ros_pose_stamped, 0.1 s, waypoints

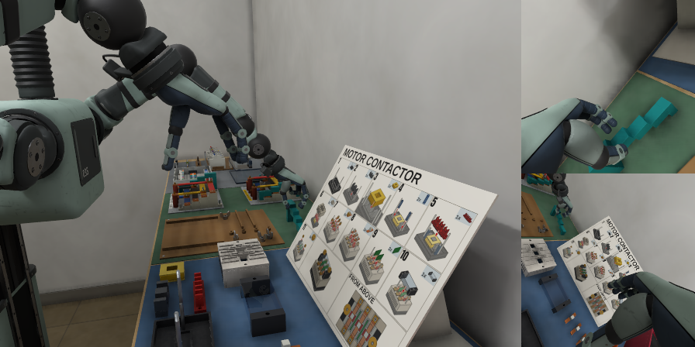R 368 -296 304, -1 0 -100, 95 30 0, 81, tips 13 -10 103, 18 89 104, 3 90 105, -11 90 102. L 615 156 68, 0 0 -100, -100 -2 0, 26, tips 13 -20 104, 20 -58 105, 5 -59 105, -8 -34 55. Base. Camera 367 -780 394, 16 96 -23, 98 -17 -4
right_pose: {position: {x: 0.3681, y: -0.2955, z: 0.3038}, orientation: {x: -0.592, y: -0.806, z: 0.001, w: 0.003}}
right_gripper: {position: 0.0806}
right_thumb: {thumb_x: 0.0125, thumb_y: -0.0104, thumb_z: 0.1033}
right_index: {index_x: 0.0178, index_y: 0.0890, index_z: 0.1043}
right_middle: {middle_x: 0.0033, middle_y: 0.0896, middle_z: 0.1053}
right_ring: {ring_x: -0.0106, ring_y: 0.0899, ring_z: 0.1022}
left_pose: {position: {x: 0.6153, y: 0.1556, z: 0.0676}, orientation: {x: -0.715, y: 0.699, z: 0.000, w: 0.001}}
left_gripper: {position: 0.0259}
left_thumb: {thumb_x: 0.0125, thumb_y: -0.0200, thumb_z: 0.1042}
left_index: {index_x: 0.0199, index_y: -0.0584, index_z: 0.1052}
left_middle: {middle_x: 0.0053, middle_y: -0.0586, middle_z: 0.1051}
left_ring: {ring_x: -0.0083, ring_y: -0.0336, ring_z: 0.0551}
base: {forward: 0.0000, left: 0.0000, turn_left: 0.000}

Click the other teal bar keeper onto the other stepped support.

right_pose: {position: {x: 0.3686, y: -0.2950, z: 0.3038}, orientation: {x: -0.594, y: -0.804, z: 0.001, w: 0.002}}
left_pose: {position: {x: 0.6165, y: 0.1553, z: 0.0503}, orientation: {x: -0.715, y: 0.699, z: 0.002, w: -0.002}}
left_gripper: {position: 0.0274}
left_thumb: {thumb_x: 0.0126, thumb_y: -0.0191, thumb_z: 0.1042}
left_index: {index_x: 0.0198, index_y: -0.0592, index_z: 0.1052}
left_middle: {middle_x: 0.0053, middle_y: -0.0593, middle_z: 0.1051}
left_ring: {ring_x: -0.0083, ring_y: -0.0340, ring_z: 0.0547}
base: {forward: -0.0003, left: 0.0001, turn_left: 0.000}
